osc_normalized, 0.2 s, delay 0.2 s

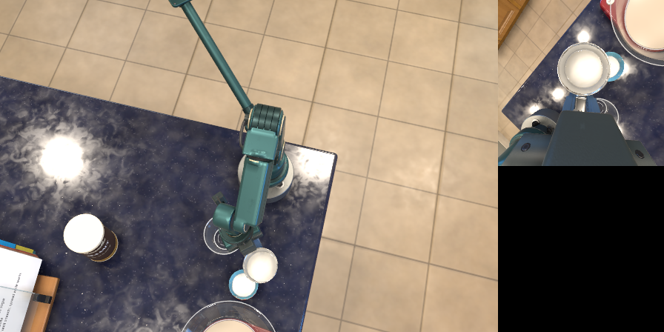R 138 167 108, -15 18 -97, 98 -8 -17, 17. Camera 250 354 1237, -17 -31 -94, -86 51 -1

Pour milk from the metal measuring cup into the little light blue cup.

[0.040, -0.283, 0.018, -0.017, -0.071, -0.071, 1.00]
